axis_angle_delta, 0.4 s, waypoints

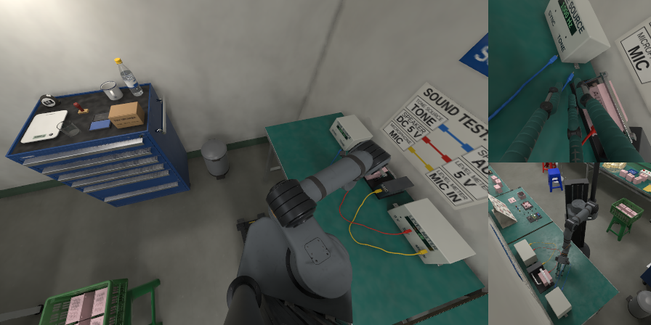R 656 -264 46, 78 -37 -51, 47 -21 86, 30. Base. Camera 7 186 853, 51 14 -85, 26 -97 0

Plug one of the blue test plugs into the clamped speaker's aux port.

position: 0.0 0.0 -0.3
base: -0.1 0.0 0.0
